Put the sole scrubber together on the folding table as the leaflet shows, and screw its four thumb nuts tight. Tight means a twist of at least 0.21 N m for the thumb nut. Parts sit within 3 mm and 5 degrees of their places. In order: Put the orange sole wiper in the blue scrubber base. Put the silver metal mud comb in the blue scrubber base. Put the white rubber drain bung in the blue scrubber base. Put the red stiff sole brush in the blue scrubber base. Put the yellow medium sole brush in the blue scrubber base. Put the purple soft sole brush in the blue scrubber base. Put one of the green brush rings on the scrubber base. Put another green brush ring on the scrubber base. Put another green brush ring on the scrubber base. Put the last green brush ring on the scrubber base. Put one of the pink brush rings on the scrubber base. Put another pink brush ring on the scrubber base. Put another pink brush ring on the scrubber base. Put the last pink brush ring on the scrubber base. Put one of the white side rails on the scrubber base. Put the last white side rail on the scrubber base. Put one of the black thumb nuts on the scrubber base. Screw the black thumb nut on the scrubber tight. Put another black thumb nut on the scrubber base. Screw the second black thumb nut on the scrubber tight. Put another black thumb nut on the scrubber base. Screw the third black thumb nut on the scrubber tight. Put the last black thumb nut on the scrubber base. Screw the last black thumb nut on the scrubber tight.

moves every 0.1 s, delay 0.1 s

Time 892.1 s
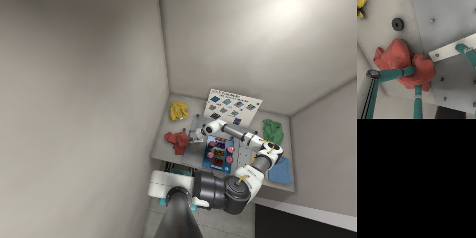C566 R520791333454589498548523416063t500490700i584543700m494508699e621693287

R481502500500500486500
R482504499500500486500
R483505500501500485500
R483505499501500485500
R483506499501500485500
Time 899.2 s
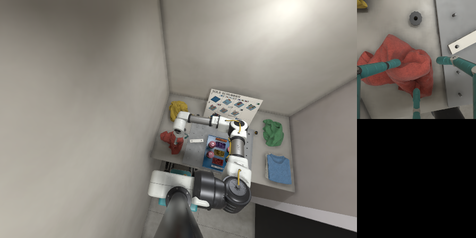C566 R504790335501600500557499418078t500457700i545526700m463521700e586692318

R537501500500487500500
R541502500500485500500
R542503500500484500500
R543504501500484500500
R543507500500483500500
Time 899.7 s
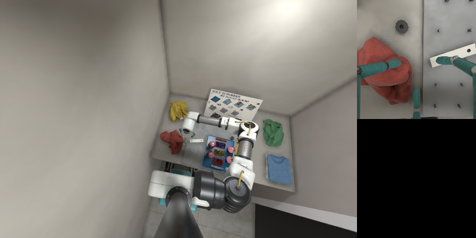C566 R519791335500600500573500431078t500457700i545526700m463521700e599688312

R543510500500483500500
R540512501500485500500
R535513501500487499500
R528514501500489499500
R522513501500490500500
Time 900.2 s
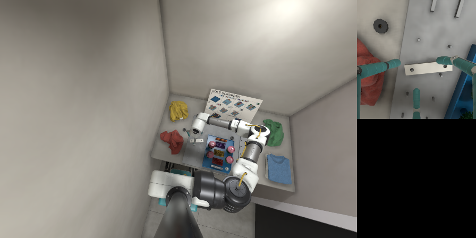C566 R534796336501600500585499448078t500457700i545526700m463521700e609686306

R516510501500492500500e509497494
R512507500500494500500
R507504500
hold
hold
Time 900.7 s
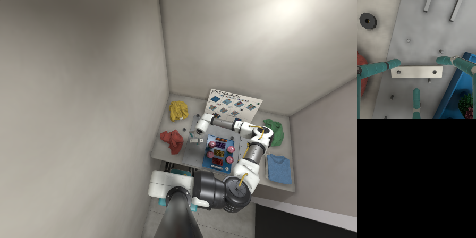C566 R539799337501600500589499455078t500457700i545526700m463521700e611685304

hold
Rt500510500i490495500m502499500
Ri489494500
Rt500510500i489494500
Rt500506500i491494500
Ri491495500
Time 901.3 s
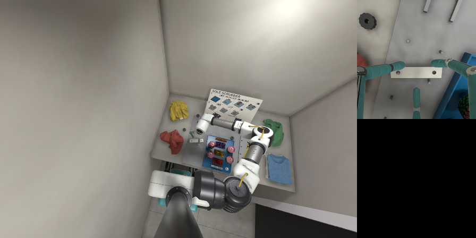C566 R539799337501600500589499455060t500469700i532519700m465521700e611685304

Ri493496500
hold
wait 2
R499502499
R498506498
R498509497
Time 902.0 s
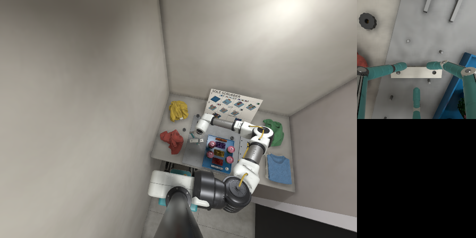C566 R539799337501600500589499455053t500471700i525515700m465521700e611685304

R498510496
R499510497
R499509498
R499507499
R499505499
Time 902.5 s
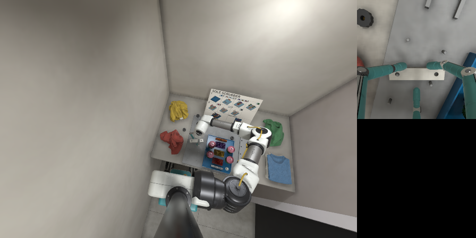C566 R539803336501600500589499455053t500471700i525515700m465521700e610687304

R499504499
R498503498
R498502498
R499501498
hold
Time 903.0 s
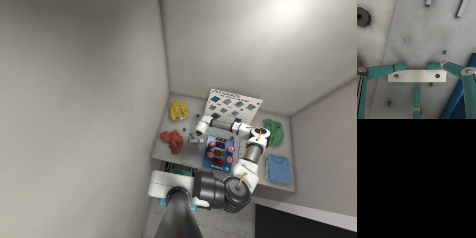C566 R539805336501600500589499455053t500471700i525515700m465521700e610688304

hold
R499501499i499499499
R499502499
Ri498500499m501499500
hold
Ri500501501
Rt500499500i501500501m500498500
hold
Ri502500501
Ri503501501m504497501
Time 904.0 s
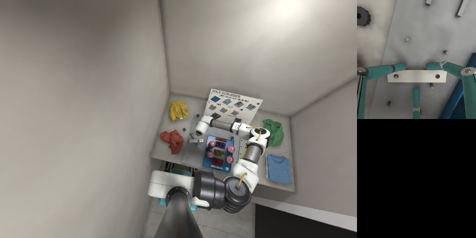C566 R539805336501600500589499455052t500471699i524514699m465520699e610688304

Ri504501502m503498502
Rt500499501
Ri504502501
Rt500501500
Ri503503500
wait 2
Ri497498500
Ri495497499
Ri493496499
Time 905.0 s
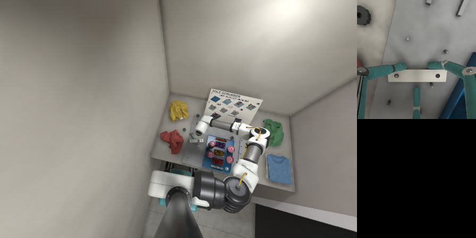C566 R539805336501600499589499455052t500471700i525515700m467519701e609688305

hold
Ri501500500
Ri503502501
Rm501499501
Ri502501500m501499500
R499501499
Ri502501500
R499500499i501501500
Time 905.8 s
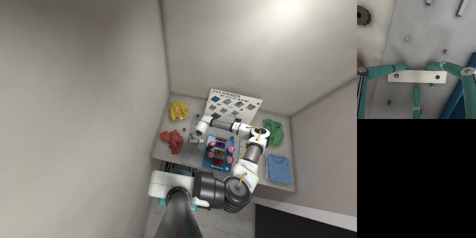C566 R539805336501600499589499455051t500471700i524514699m467520700e609688305

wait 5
R499500500
R499499500
hold
hold
Rm507496500
Rm507496501
hold
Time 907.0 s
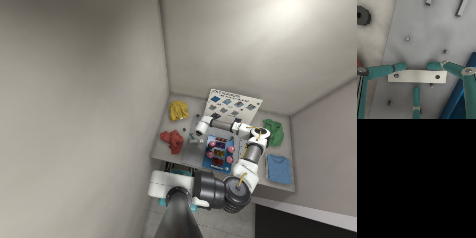C566 R539805335501600500589499455051t500471700i525515699m468519700e610688304

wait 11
R499499499
hold
hold
R499499499m508495498
Rm506496499
Rm505497500
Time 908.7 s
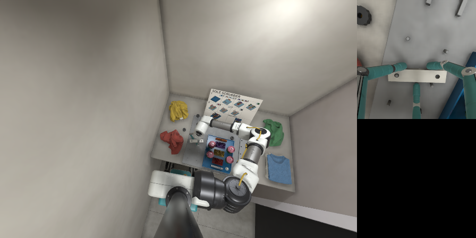C566 R539805335501600500589499455046t500471700i525515699m475515701e610688304

hold
Rm503498500
Rm504498499
Rm504497499
Rt500500499i499500500
Ri498499500
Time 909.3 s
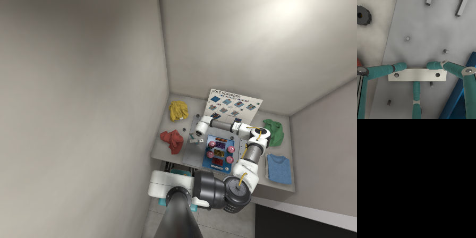C566 R539805335501600500589499455042t500471700i526515699m479512701e610688304

Ri497499500
Rt500501500
Ri496500500
hold
hold
hold
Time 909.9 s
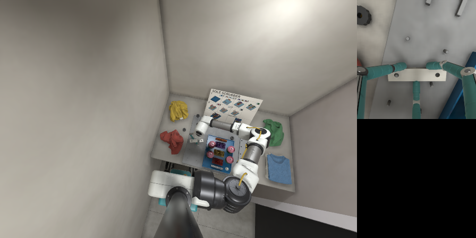C566 R539805335501600500589499455041t500471699i525514700m479512701e610688304

R499500499499500500500
R499501499498500500500
R499501500497500500500
R498501500497500500500
R498502500
R498501500498500500500i501501499
